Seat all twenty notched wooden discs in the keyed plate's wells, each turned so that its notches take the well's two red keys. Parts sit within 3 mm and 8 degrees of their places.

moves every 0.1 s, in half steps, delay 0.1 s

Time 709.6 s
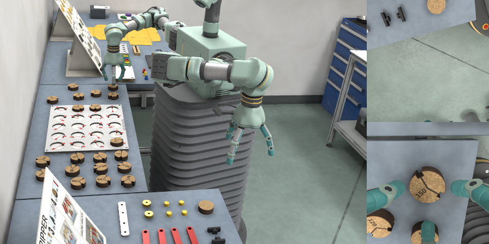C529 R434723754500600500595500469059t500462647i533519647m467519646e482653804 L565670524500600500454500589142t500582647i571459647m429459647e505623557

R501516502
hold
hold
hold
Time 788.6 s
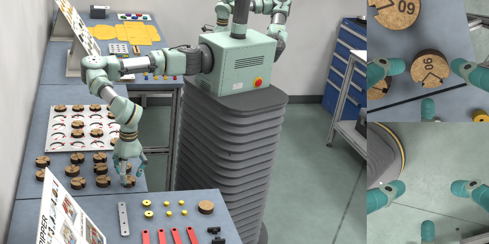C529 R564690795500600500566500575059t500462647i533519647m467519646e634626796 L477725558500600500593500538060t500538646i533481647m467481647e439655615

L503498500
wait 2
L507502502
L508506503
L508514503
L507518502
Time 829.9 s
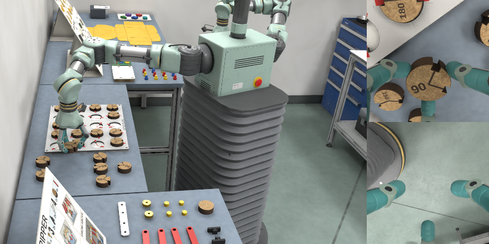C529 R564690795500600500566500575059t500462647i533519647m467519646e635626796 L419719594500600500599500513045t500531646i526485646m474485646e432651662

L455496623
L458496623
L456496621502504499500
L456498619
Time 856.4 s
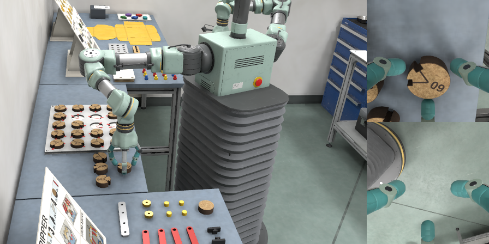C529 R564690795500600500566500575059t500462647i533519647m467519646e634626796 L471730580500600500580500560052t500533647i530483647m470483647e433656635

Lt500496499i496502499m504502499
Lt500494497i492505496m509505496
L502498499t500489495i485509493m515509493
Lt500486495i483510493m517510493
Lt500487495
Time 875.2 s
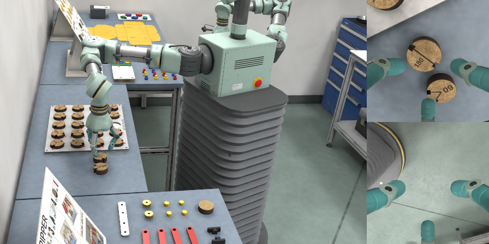C529 R564690795500600500566500575059t500462647i533519647m467519646e635626796 L449720584500600501594500533059t500537646i533481646m467481646e431650648

L519520445500496500500
L511522467
L505520485
L503514495
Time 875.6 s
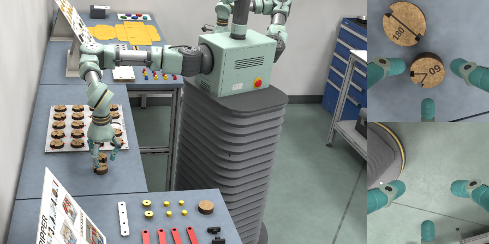C529 R564690795500600500566500575059t500462647i533519647m467519646e635626796 L451723576500600501594499535059t500537646i533481646m467481646e432652640

hold
hold
hold
L500502500
L499508498
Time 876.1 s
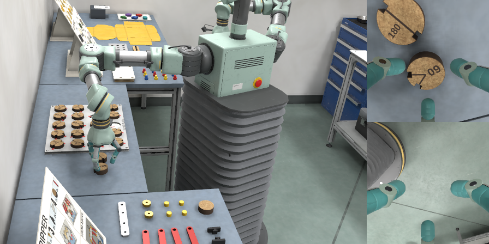C529 R564690795500600500566500575059t500462647i533519647m467519646e635626796 L451725575500600501594500535059t500537646i533481646m467481646e432652640

L497514500
L499518498
L499518498
L502514499
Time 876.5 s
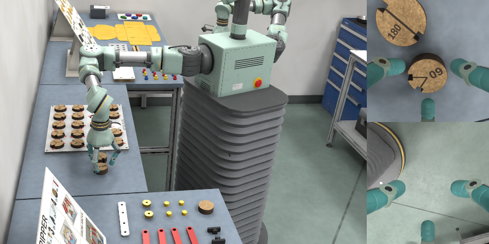C529 R564690795500600500566500575059t500462647i533519647m467519646e635626796 L451728575500600501594500535059t500537646i533481646m467481646e432653639

L502508499
L503504500
hold
hold
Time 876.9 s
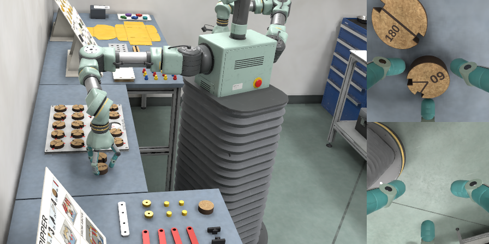C529 R564690795500600500566500575059t500462647i533519647m467519646e635626796 L451730575500600501594500535059t500537646i533481646m467481646e432654639

hold
Lt500497500i497502500m503502500
Lt500489500i490506500m510506500
Lm510506500
Lt500499500i498501500m503501500
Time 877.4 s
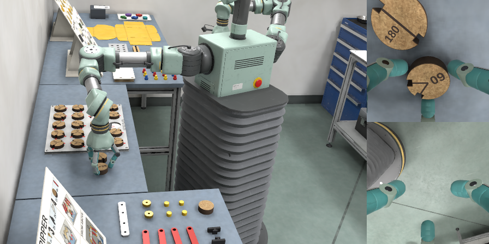C529 R564690795500600500566500575059t500462647i533519647m467519646e635626796 L451730575500600501594500535047t500531647i528484647m473484647e432654639

Lt500496498i493504497m508504497
Lt500491496i486508494m514508494
Lt500488496i484509493m516509493
hold
Li485508494
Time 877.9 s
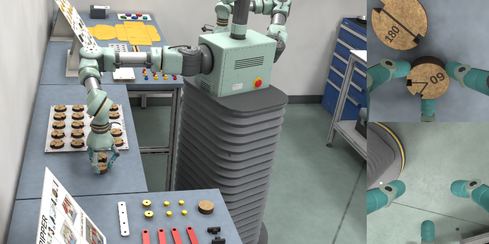C529 R564690795500600500566500575059t500462647i533519647m467519646e635626796 L451730575500600501594500535045t500531646i527485646m474485646e432654639

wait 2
L502484499
L501470502
L503456510
L504450526500498500500
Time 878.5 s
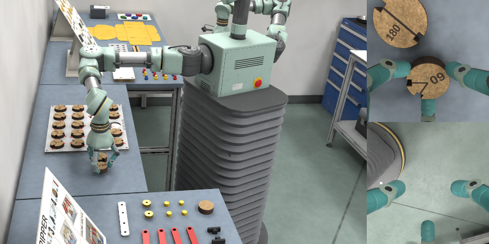C529 R564690795500600500566500575059t500462647i533519647m467519646e635626796 L450727575500600501593500535045t500531646i527485646m474485646e432653640

L504456554
L505464583500496500500
L504476607500496500500
L506480618500494500500
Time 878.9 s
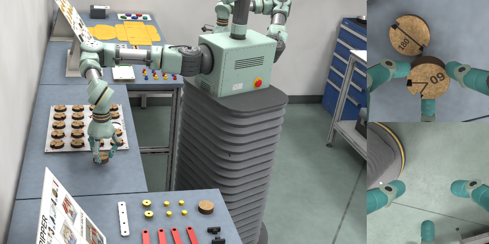C529 R564690795500600500566500575059t500462647i533519647m467519646e635626796 L451721584500600500593500537045t500531646i527485646m474485646e431649652

L506486624
L506488624500494500500
L503490624
L504492625502494499500e540486637
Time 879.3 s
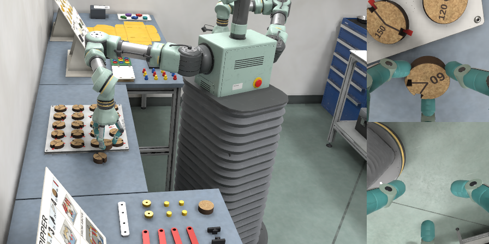C529 R564691795500600500566500575059t500462647i533519647m467519646e635626796 L451719605500600500592500540045t500531646i527485646m474485646e434646673

L503494626503494500500
L501498628503494500500
L501502628501494502500
L503504626
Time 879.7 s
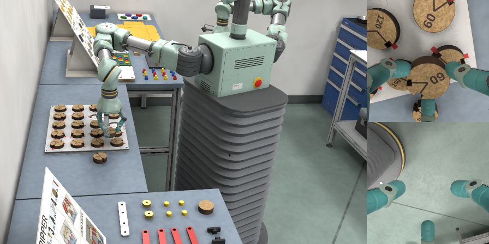C529 R564691795500600500566500575059t500462647i533519647m467519646e635626796 L451718626500600500591500543045t500531646i527485646m474485646e442643695

L504506622500496500500
L502508614500496500500m514509494
L502510601502496499500
L500512584502496499500
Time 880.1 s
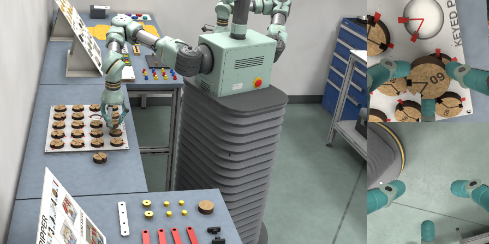C529 R564691795500600500566500575059t500462647i533519647m467519646e635626796 L451720646500600500589500545045t500531646i527485646m474486646e456640713

L501518560
L501522538
L501524520
L499520508
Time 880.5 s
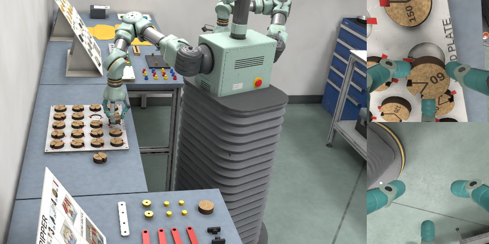C529 R564691795500600500566500575059t500462647i533519647m467519646e635626796 L451723656500600500589500546045t500531646i527485646m473486646e463641720

L500512503
L500506500
L502500499501498502500
hold
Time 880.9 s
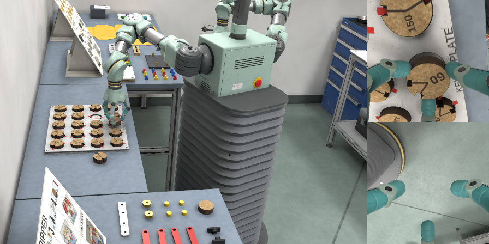C529 R564691795500600500566500575059t500462647i533519647m467519646e635626796 L451725657500600500589499546045t500531646i527485646m473486646e463642720

L500498497
L500498497500500500500
hold
L499500498500504500500
hold
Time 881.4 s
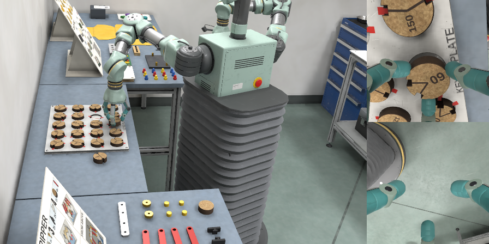C529 R564691795500600500566500575059t500462647i533519647m467519646e635626796 L451725657500600501588500547045t500531646i527485646m473486646e463642720

L500502500
L500504500
L499506498
L499506498
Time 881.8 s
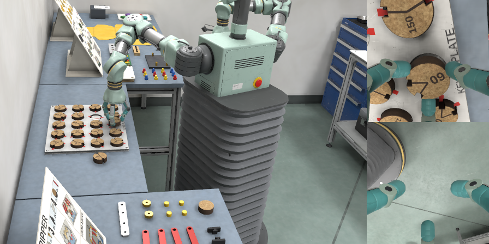C529 R564691795500600500566500575059t500462647i533519647m467519646e635626796 L450726657500600501589500545045t500531646i527485646m473486646e463643720

L499506498
L502506499
L502506499
L502508499t500488496i487508495
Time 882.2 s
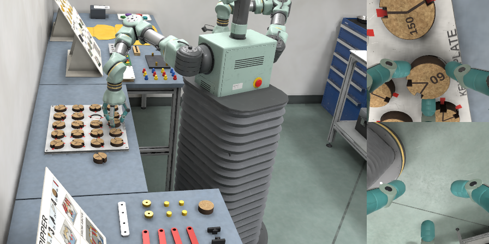C529 R564691795500600500566500575059t500462647i533519647m467519646e635626796 L450727657500600501589500545045t500531646i526485645m473486646e463644720

L502510499
hold
L502504499
hold
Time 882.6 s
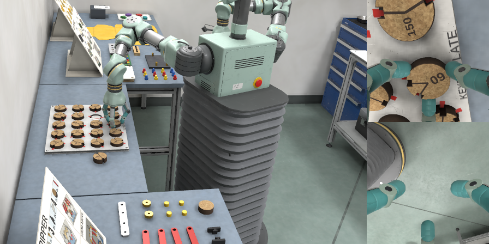C529 R564691795500600500566500575059t500462647i533519647m467519646e635626796 L450729657500600501589500545045t500531646i527485645m473486646e463645720

hold
L500498500t500491497i490506497m511506496
L500494500t500497499i496502499m504502499
L502484499t500501500i501500500m499500500
L502472499500500500500t500502500i502499500m498499500
L503452497t500502500
